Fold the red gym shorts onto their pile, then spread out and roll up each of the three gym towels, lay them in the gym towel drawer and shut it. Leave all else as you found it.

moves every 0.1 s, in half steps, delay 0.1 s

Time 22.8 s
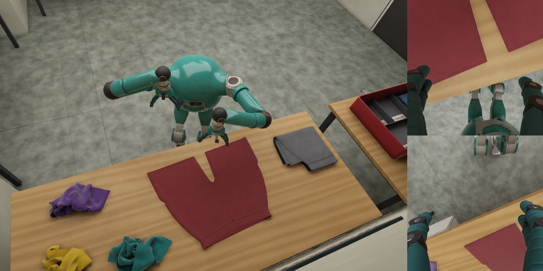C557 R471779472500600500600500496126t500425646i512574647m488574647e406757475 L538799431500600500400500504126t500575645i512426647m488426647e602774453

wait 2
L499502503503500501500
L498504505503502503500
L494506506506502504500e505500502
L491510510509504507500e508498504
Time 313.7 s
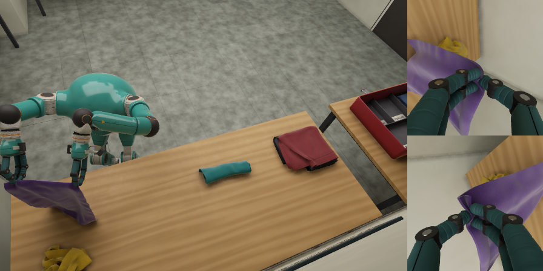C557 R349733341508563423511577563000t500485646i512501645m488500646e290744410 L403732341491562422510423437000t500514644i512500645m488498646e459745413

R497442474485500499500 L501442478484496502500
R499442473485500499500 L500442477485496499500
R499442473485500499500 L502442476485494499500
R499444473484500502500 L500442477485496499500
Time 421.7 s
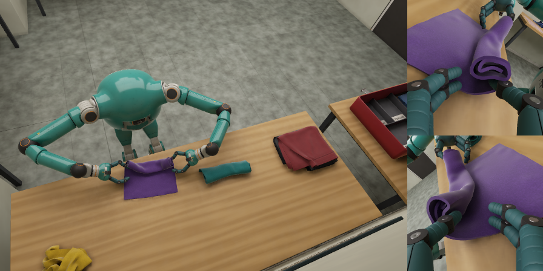C557 R424827394586548520500540408039t500471646i512528647m488528647e306799413 L486826408414547481460460583039t500529645i512472647m488472646e555806491

R483498495481490500500 L514500503484510491500
R484498497481490500500e494484506 L516498503484510491500
R486498497481490500500 L516498503485510493500e503494508
R486498497481490500500 L516498503485510493500e502492506
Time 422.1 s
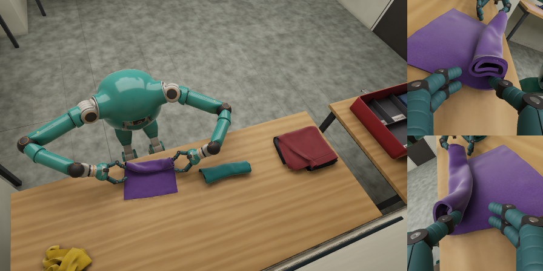C557 R421827393584551520507526404039t500471646i512528647m488528647e304797415 L489826409416551481464474590039t500529645i512472647m488472646e556805492

R483496495481490500500 L516496503482512492500
R482488496480486499500 L517488505480514490500
R483476495476484498500 L517476505480516490500
R483470495474484499500 L518468504477516489500
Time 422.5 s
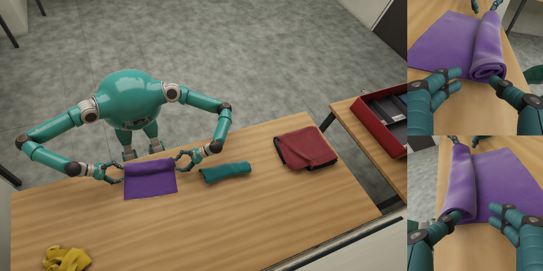C557 R417825392582554519515511402039t500471646i512528647m488528647e303795416 L492824410417553481471489595039t500529645i512472647m488472646e556804493

R482468496474482499500 L518468504475516490500
R482468496474482499500 L518470504475516490500
R483472495477484500500 L517472505478516491500
R489482498487490500500 L510482503487510494500
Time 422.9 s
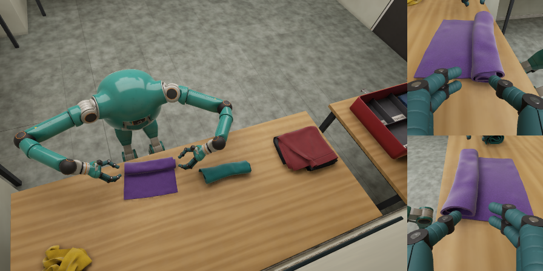C557 R413818391580557518528491404040t500471646i512528647m488528647e302793418 L496818410419556481483508598039t500529645i512472647m488472646e556802493

R496494499496496499500
L500500500
R502500499
hold
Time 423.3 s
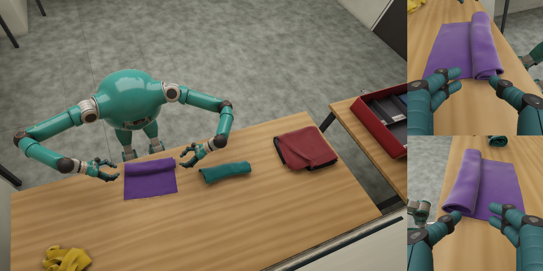C557 R412816391580558519532485407040t500471646i512528647m488528647e302793418 L498816411420557482488514598039t500529645i512472647m488472646e557801493

hold
R501498508488492496500t500496500i500504500m500504500 L498498507489510498500t500505500i500495500m500496500
R502496516475484494500t500488500i500512500m500512500 L495496515475520494500t500513500i500487500m500487500
R503498520470482494500t500480500i500520500m500520500 L493496517470522494500t500521500i500479500m500479500
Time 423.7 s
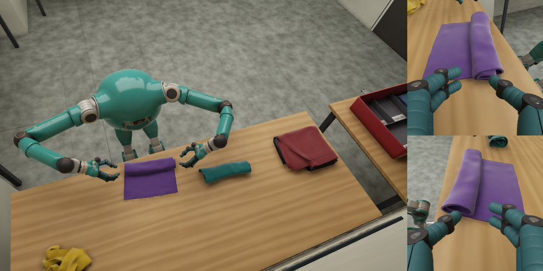C557 R412816391580557518534482408041t500471646i512528647m488528647e302793418 L498815411420557482491518598041t500530645i512472647m488472646e557801493

R503498520472482493500t500480500i500520500m500520500 L493496517470522494500t500520500i500480500m500479500e502500512
R502498518472482493500 L493496517472524493500m500486500
R502496518468478493500 L493496517468526493500
R500498513449464489500m500502499 L495498510449538489500
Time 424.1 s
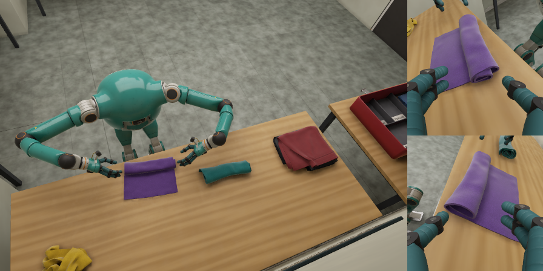C557 R413815395580557517545461420082t500450646i512549647m488549647e301797419 L496814415420557483508539592083t500551645i512451647m488450647e557802495

R499500504431450485500e509546495 L499500503431550486500
R500500500424446483500 L502500499424554485500
R502500499420444484500 L502500499422556484500e492530490
R500500500420442484500 L500500500419556482500
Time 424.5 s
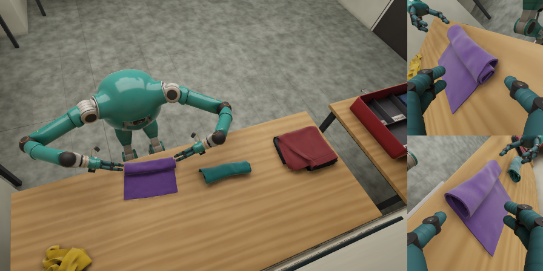C557 R413815397581557516558427464086t500448646i512551647m488551646e302807419 L496814417420557483540572557087t500553645i512449647m488448647e556808495

R500500500422442484500 L500502500419556482500
R500500500422444484500 L500500500422556484500
R500500500422446484500 L499500498424556483500
R500500500424446483500 L498500501424556483500e488526483
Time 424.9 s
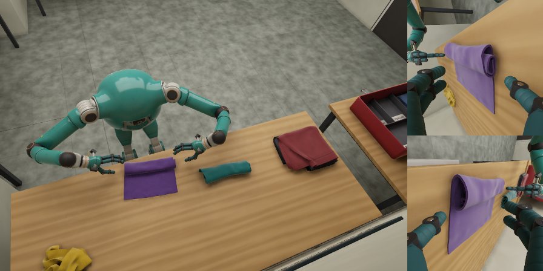C557 R413815397580557517549420536086t500448646i512551647m488551646e307818417 L496814417420557483559580487087t500553645i512449647m488448647e553815492

R501502502424446485500 L500500500424554483500
R501500502424446485500 L500500500424554483500
R503500501426448484500 L497502499426554484500
R508510504444460486500 L491510499443540489500
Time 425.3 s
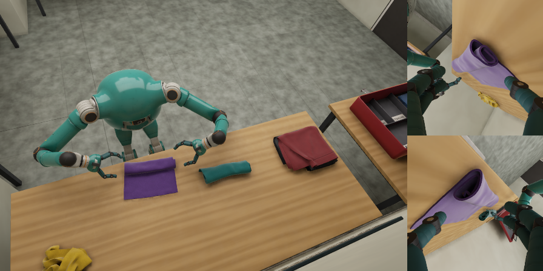C557 R413815398580557517514454587086t500448646i512551647m488551646e312826415 L496815416420557483548546426087t500553645i512449647m488448647e550822488

R514520510462474490500 L485518499462526495500
R517524513471480491500 L481524500471520498500
R519524512473482491500 L478526499471518498500
R519526512473482491500 L480524499471518498500
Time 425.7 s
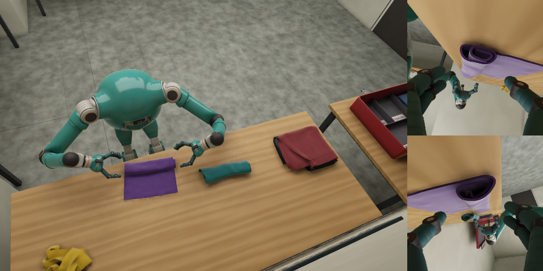C557 R416818399581556517490485598086t500448646i512551647m488551646e316832416 L493818416419556483530515406087t500553645i512449647m488448647e547828487

R517524511476482492500 L482524498475518496500
R516520509483488495500 L482520498484512497500
R517516507 L482516498
R517514505 L484512497
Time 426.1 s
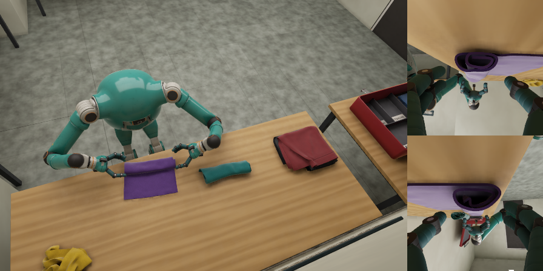C557 R420823402582554518477503597086t500448646i512551647m488551646e319838418 L489823416418555483518497402087t500553645i512449647m488448647e544834486

R516514503 L484514497
R516512503 L484514497
R517512505 L484512497
R517512505 L483512495
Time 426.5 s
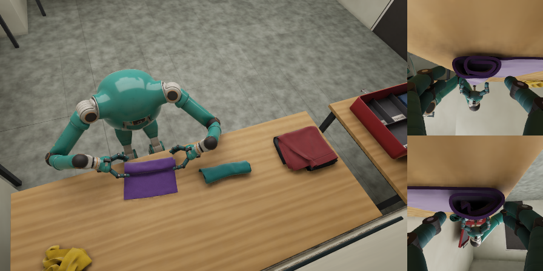C557 R423826403582554518477503597086t500448646i512551647m488551646e321839418 L486826415418555483518497402087t500553645i512449647m488448647e543836486

R514512503 L483512495
R509508501 L489510498
hold
hold
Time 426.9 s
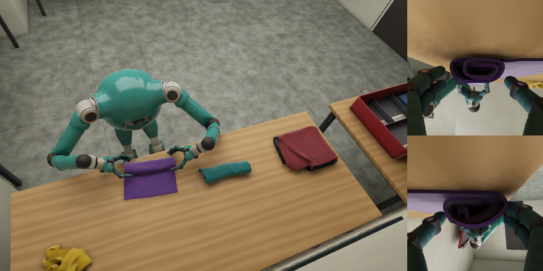C557 R426828404582554518477503597086t500448646i512551647m488551646e322841417 L483827414418555482518496402087t500553645i512449647m488448647e542837486

hold
hold
hold
R502502495
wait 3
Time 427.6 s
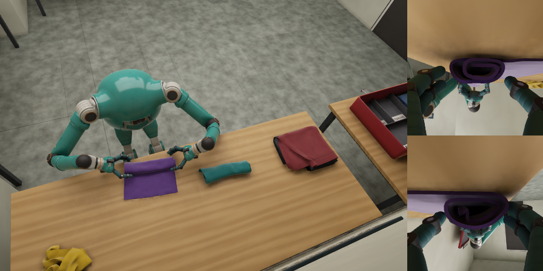C557 R426829403582554517477503597086t500448646i512551647m488551646e322841417 L483827414418555482519496402087t500553645i512449647m488448647e542837486

Le514486510
Le533460520
Le543438525
Le540434524
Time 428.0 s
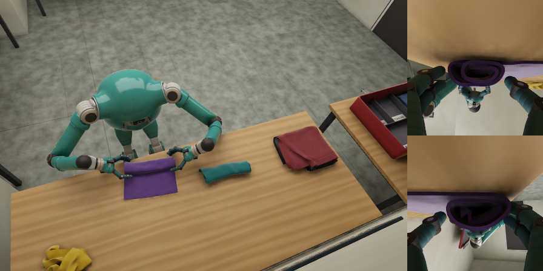C557 R426829403582554517477503597086t500448646i512551647m488551646e322841417 L482828414418555483518497402087t500553645i512449647m488448647e545833487

Le535432521
Le530432519
Le524434515
Le521434512
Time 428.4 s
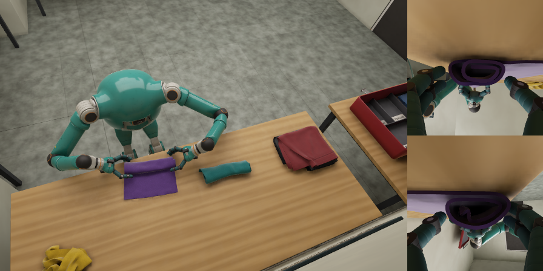C557 R426829403582554517477503597086t500448646i512551647m488551646e322841417 L482828414418555483518497402087t500553645i512449647m488448647e553818492

Le516436509
Le513438508
Le508446505
Le506450504
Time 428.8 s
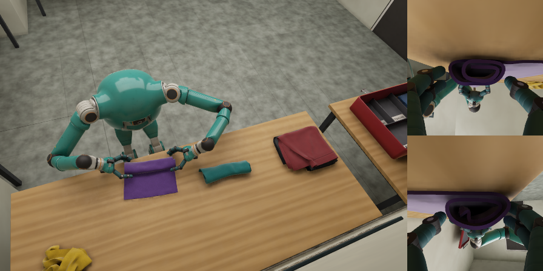C557 R426829403582554518477503597086t500448646i512551647m488551646e322841417 L483828414418555483518497402087t500553645i512449647m488448647e556804494

Le504446501
Re497498497
hold
hold
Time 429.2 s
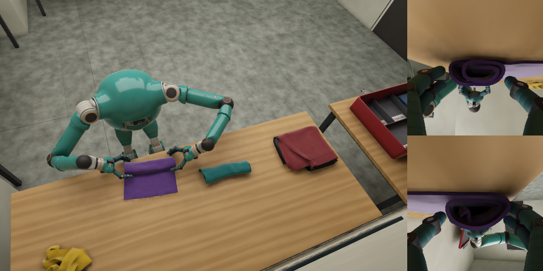C557 R426828403582554517477503597086t500448646i512551647m488551646e322841417 L482828414418555483518497402087t500553645i512449647m488448647e557795494

hold
hold
Re491488499
Re470460494
R500500500e456436490
